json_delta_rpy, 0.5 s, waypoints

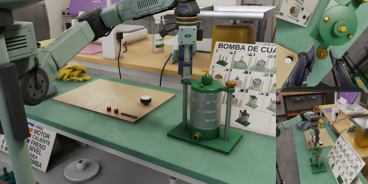R 606 -313 216, 0 0 -100, -85 -52 0, 39. Base. Camera -210 -719 495, 75 55 -36, 58 -81 -4

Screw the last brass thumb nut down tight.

{"arm": {"position": {"x": 0.2, "y": 0.2, "z": 0.1}, "rotation": {"roll": -0.5, "pitch": -0.2, "yaw": 66.7}}, "base": {"forward": -0.4, "left": 0.3, "turn_left": 0.0}}
